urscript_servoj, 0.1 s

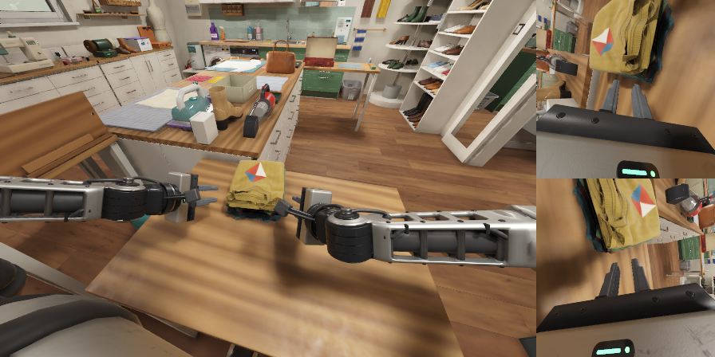R joints 82 21 -107 120 17 -63 13, 429 62 915, 65 47 -59, 63 10 77, 22. L joints 39 96 -74 138 5 -29 4, 390 295 911, 77 -23 -60, -63 -10 -77, 22. Torso joints 404. Base. Head 20 42. Camera 119 29 1283, 70 25 -67, 34 -94 0
servoj([1.4303, 0.3720, -1.8728, 2.0923, 0.3018, -1.0974, 0.2335]) # right
rq_move(204) # right
servoj([0.6855, 1.6778, -1.2922, 2.4072, 0.0944, -0.5036, 0.0656]) # left
rq_move(203) # left
set_torso([0.404])
set_base([0.000, 0.000, 0.0000])
set_head([0.3486, 0.7353])

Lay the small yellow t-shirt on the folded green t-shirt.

servoj([1.4878, 0.4066, -1.8425, 2.1103, 0.4536, -1.0687, 0.1955]) # right
servoj([0.6529, 1.7368, -1.1667, 2.3964, 0.4445, -0.4467, -0.1751]) # left
set_base([0.000, 0.000, -0.0007])
